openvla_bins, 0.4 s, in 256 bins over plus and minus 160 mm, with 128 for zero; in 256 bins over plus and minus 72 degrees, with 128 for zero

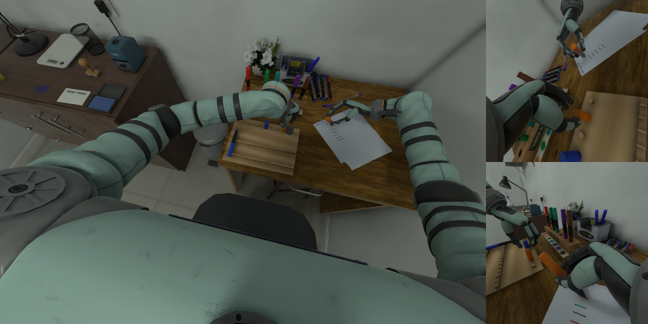R 324 -152 592, -68 53 52, -41 -85 33, 10, tips 13 28 105, 18 50 105, 4 51 105. L 161 -146 595, 3 35 94, -75 63 -21, 25, tips 13 -21 104, 20 -59 106, 5 -58 105. Base. Camera 577, -3 -35 -94

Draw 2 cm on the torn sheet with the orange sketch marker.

121 133 131 128 128 128 0 128 128 128 128 128 128 128 128 128 129 133 141 128 128 128 80 128 128 128 128 128 128 128 128 128 128 128 128
